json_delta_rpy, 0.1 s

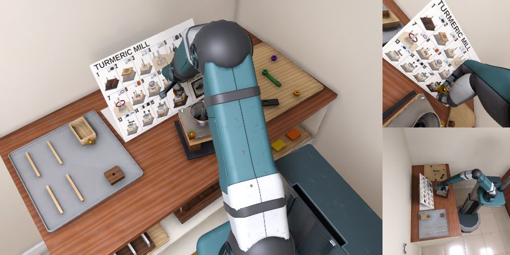R -79 -607 199, -20 -1 -98, 3 -100 0, 9, tips 15 29 124, 15 63 125, 6 45 63. Base. Camera 261 133 1029, -29 -55 -78, -88 48 -1

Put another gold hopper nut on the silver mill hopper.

{"arm": {"position": {"x": -3.0, "y": 0.2, "z": -7.6}, "rotation": {"roll": 0.0, "pitch": 0.1, "yaw": -0.3}, "grip": 0.00}}
